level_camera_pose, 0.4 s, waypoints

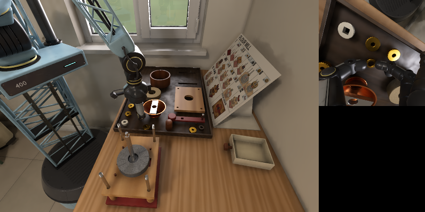R -113 500 529, -4 100 8, -33 -9 94, 18, tips 0 -24 158, 30 120 161, 0 17 160, -30 105 171. Camera 1364, -2 66 75, 100 3 0
R472625382496600508467491594018t500500500i500500500m500500500r500500500

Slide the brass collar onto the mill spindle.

R472624382497600507466492594002t500502499i500495504m500496498r500496502
